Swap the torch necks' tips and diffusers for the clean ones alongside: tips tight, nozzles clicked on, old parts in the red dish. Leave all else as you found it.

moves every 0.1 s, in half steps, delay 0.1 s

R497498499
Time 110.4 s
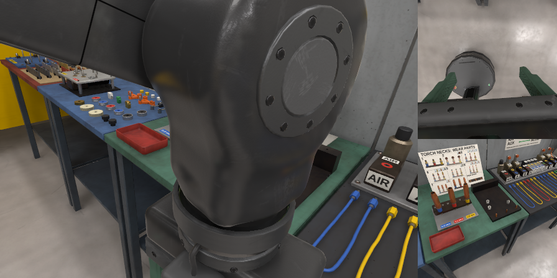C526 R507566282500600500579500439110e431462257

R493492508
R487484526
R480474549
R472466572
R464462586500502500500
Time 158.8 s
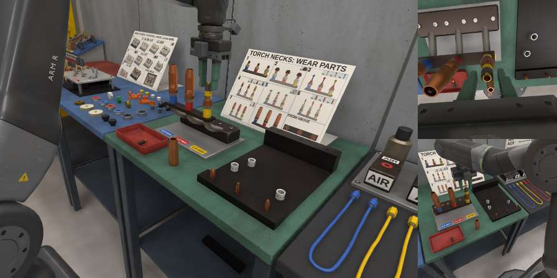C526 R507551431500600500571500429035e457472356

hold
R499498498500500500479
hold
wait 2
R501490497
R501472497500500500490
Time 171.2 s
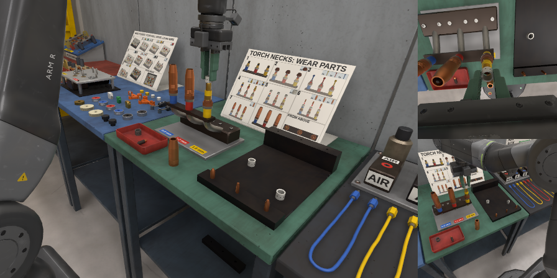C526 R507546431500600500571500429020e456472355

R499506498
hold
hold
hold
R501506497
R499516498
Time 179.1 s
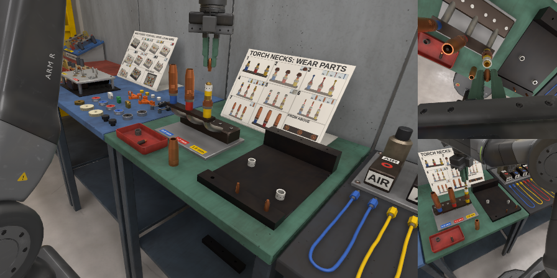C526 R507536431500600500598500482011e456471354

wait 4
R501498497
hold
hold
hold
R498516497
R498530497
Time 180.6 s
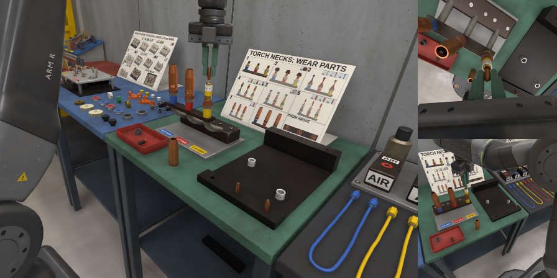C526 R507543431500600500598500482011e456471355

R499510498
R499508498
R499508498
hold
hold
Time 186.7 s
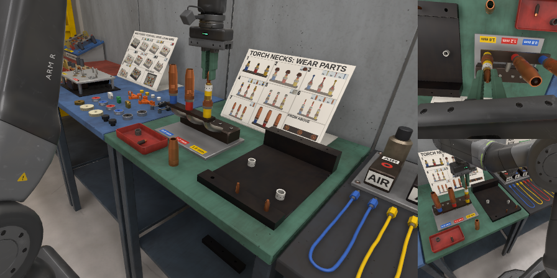C526 R507545431500600500419500559011e456472355

R501498497500508500500
R501498497500550500500
R501498497500596500500
R501498497500618500500
R502498496500620500500
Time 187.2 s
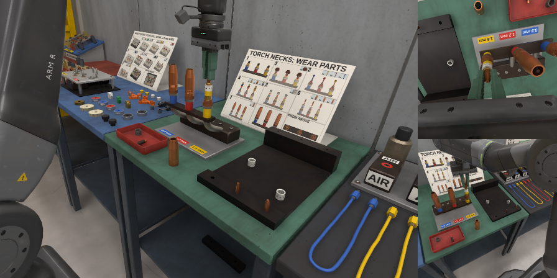C526 R507545431500600500455500589011e456472355

R502498496500620500500
R502498496500622500500
R502498496500622500500
R501498495500622500500
R501498495500622500500
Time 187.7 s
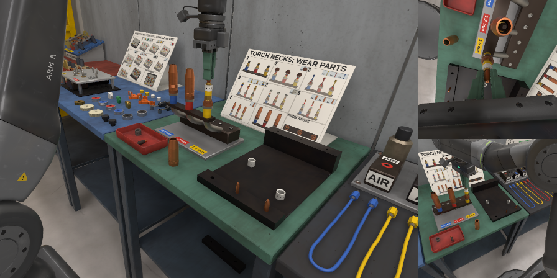C526 R507545431500600500569500572011e456472355

R501498495500622500500
R501498495500622500500
R500498493500620500500
R500498493500620500500
R499498494500622500500
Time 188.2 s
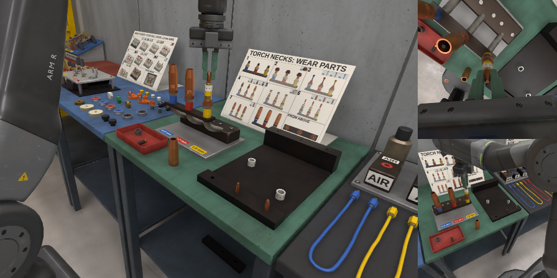C526 R507545432500600500598500480011e456472355

R499498494500622500500
R499498494500622500500
R499498494500622500500
R498498497500622500500
R498498497500620500500
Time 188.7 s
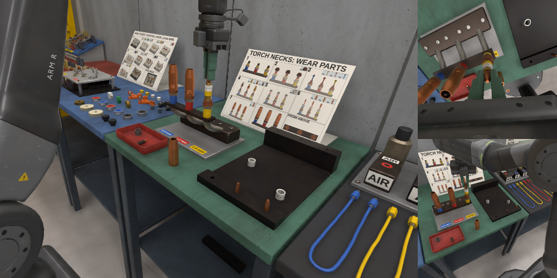C526 R507545431500600500524500403011e456472355

R498498497500620500500
R498498497500622500500
R498498497500622500500
R498498497500620500500
R498498497500620500500
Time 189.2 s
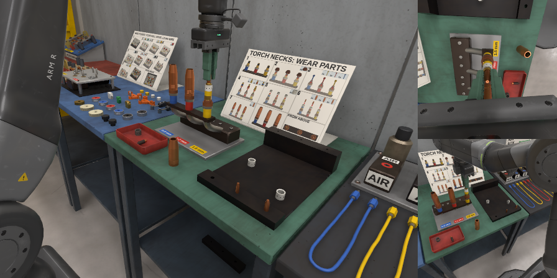C526 R507545431500600500416500445011e456472355

R499498498500622500500
R499498498500614500500
R499498498500570500500
R499498498500526500500
hold
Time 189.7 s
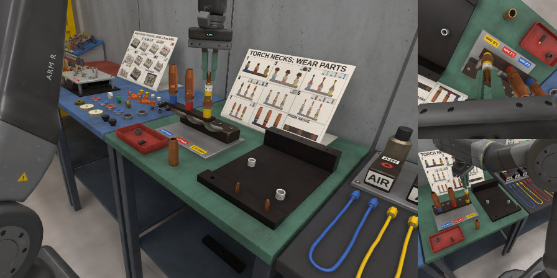C526 R507545431500600500402500519011e456472355

hold
R499498498500500500514
R499498498500500500508
hold
hold
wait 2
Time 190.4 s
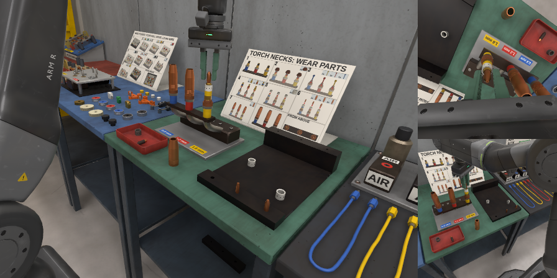C526 R507545431500600500402500519019e456472355

R501498497500490500500
R501498497500450500500
R499498498500406500500
R498500497500384500500
R498500497500380500500
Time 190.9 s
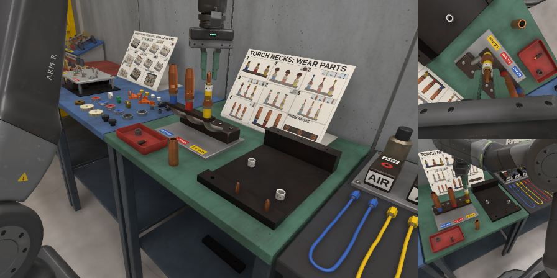C526 R507545431500600500408500462019e456472355

R501498497500378500500
R501498497501378502500
R499498498501380502500
R499498498500380500500
R499498498500378500500
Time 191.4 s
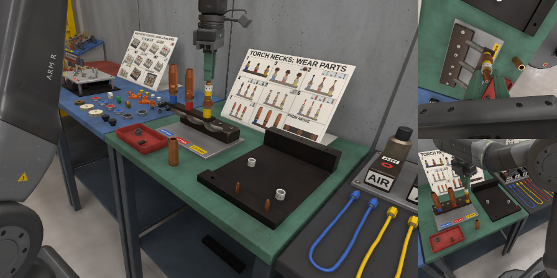C526 R507545431500600500494500400019e456472355

R499500498500378500500
R499500498500380500500
R499498498500380500500
R499498498500378500500
R501498497500378500500
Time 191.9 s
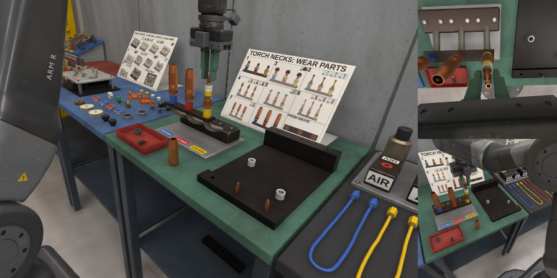C526 R507545431500600500588500452019e456472355

R501498497500380500500
R501498497500380500500
R499498498500380500500
R499498498500378500500
R499498498500378500500
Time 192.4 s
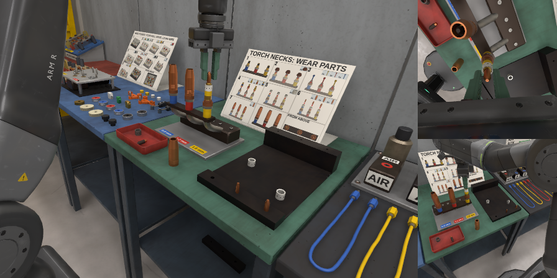C526 R507545431500600499581500558019e456472355

R499500498500380500500
R499500498502380499500
R501500497500378500500
R500498496500378500500
R499498498500380500500
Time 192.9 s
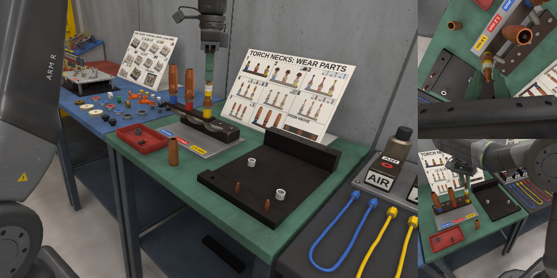C526 R507545431500600499483501599019e456472355

R499498498501380502500
R499498498500388500481
R501498497500428500500
hold
hold
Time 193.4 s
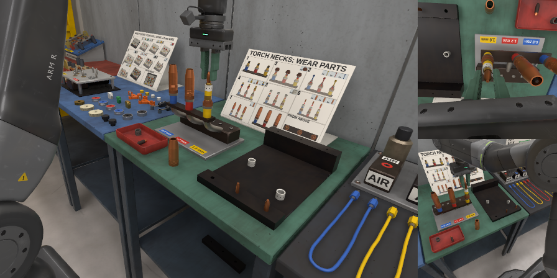C526 R507545431500600500419500559015e456472355

hold
hold
R501498497500508500500
R501498497500550500500
R501498497502594499500
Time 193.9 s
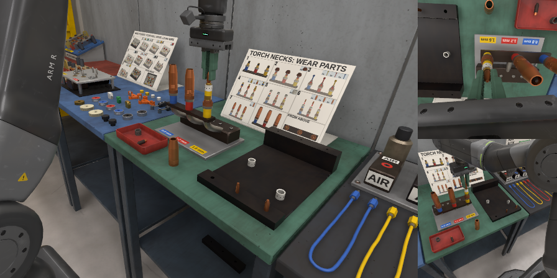C526 R507545431500600500429500571011e456472355

R501498497502616499500
R501498497500620500500
R501498497500622500500
R501498497500622500500
R501498497500620500500
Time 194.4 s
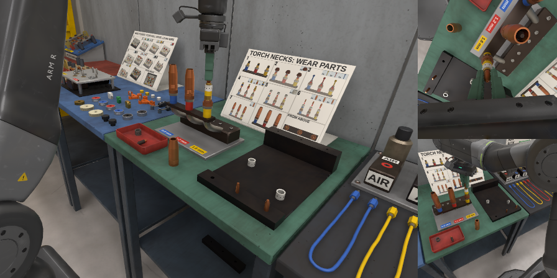C526 R507545431500600500531500595011e456472355

R501498497500620500500
R501498497499622498500
R500498496500622500500
R500498496500620500500
R500498496500620500500
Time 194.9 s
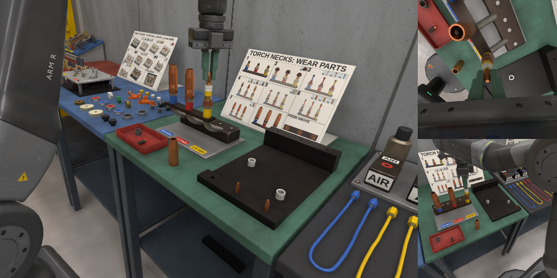C526 R507545431500600500599500513011e456472355

R500498496500620500500
R500498496500622500500
R500498496498622501500
R500498496498620501500
R499498494500620500500
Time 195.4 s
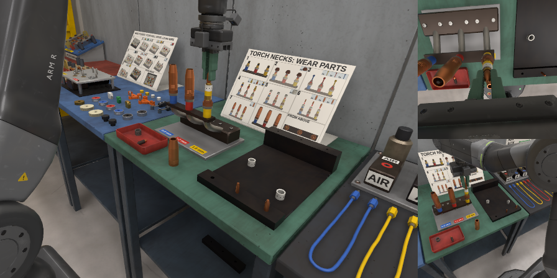C526 R507545431500600500545500411011e456472355

R499498494500622500500
R500500496498622501500
R500500496500620500500
R500500496500620500500
R500500496500622500500
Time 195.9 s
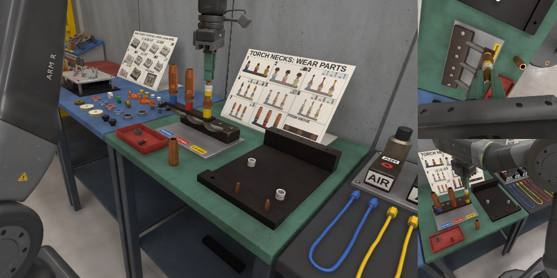C526 R507546431500600500449500414011e456472355

R500500496500622500500
R500500496500620500500
R500500496500620500500
R500498496500614500500
R500498496500572500500
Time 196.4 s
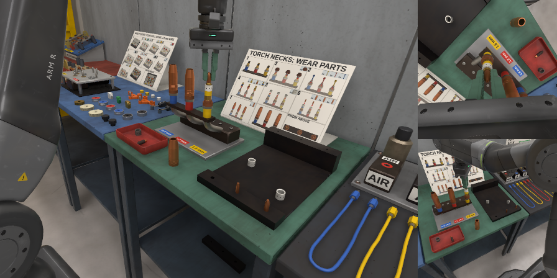C526 R507546431500600500400500507011e456472355

R500498496500526500500
hold
hold
R500498496500498500514
R500498496500498500508
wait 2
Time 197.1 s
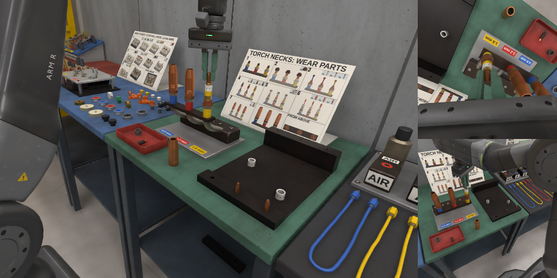C526 R507546431500600500402500519019e456472355

hold
hold
R499500498500492500500
R499500498500450500500
R499498498500406500500
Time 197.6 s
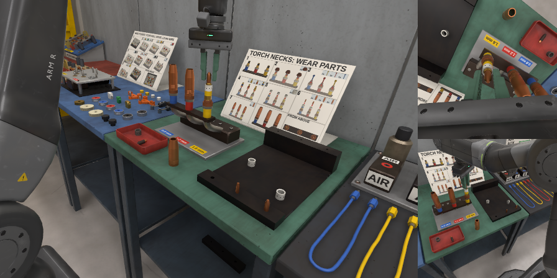C526 R507546431500600500400500504019e456472355

R499498498500384500500
R499498498500380500500
R499498498500378500500
R501498497500378500500
R501498497500378500500
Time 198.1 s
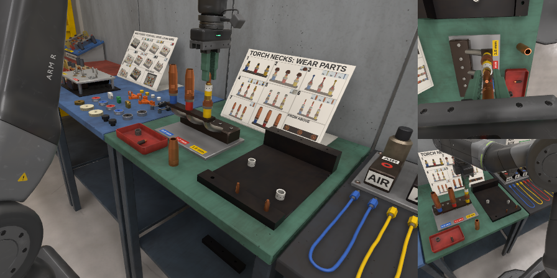C526 R507546431500600500452500412019e456472355

R501500497500380500500
R499500498500380500500
R499498498500378500500
R499498498500378500500
R499498498500380500500
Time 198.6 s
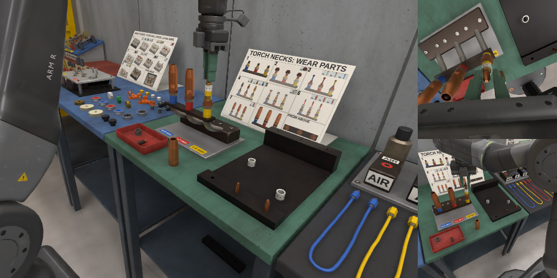C526 R507546431500600500558500419019e456472355

R499500498500380500500
R499498498500380500500
R499498498500378500500
R501498497500378500500
R501500497500380500500
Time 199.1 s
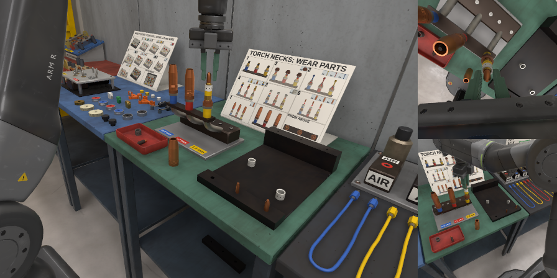C526 R507546431500600500596500528019e456472355

R501498497500380500500
R498498497500378500500
R499498498500378500500
R499498498500380500500
R499498498502380499500
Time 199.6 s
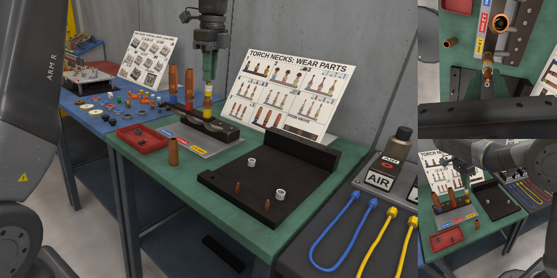C526 R507546431500600499528501596019e456472355

R499498498502380499500
R499498498500378500500
R499500498500378500500
R499500498500388500481
R498498497500430500500
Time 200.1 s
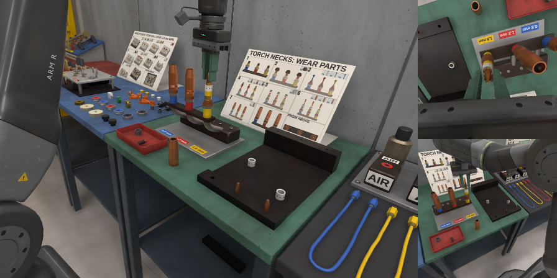C526 R507546431500600500427500568019e456472355

R499498498500474500500
hold
hold
hold
R501498497500508500500
R501498497500550500500
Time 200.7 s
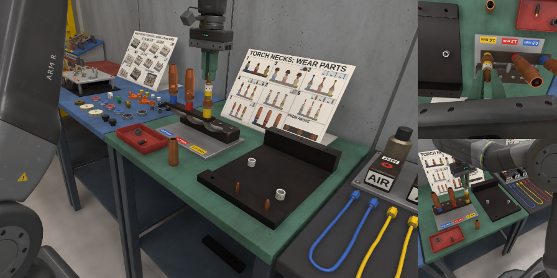C526 R507546431500600500421500561011e456472355

R501498497502594499500
R501498497502616499500
R501498497500622500500
R501498497500622500500
R500498496500620500500
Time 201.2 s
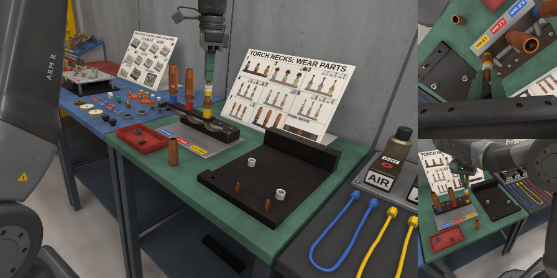C526 R507546431500600500509500600011e456472355

R500498496500620500500
R500498496500622500500
R500498496500622500500
R500498496500622500500
R500498496500620500500
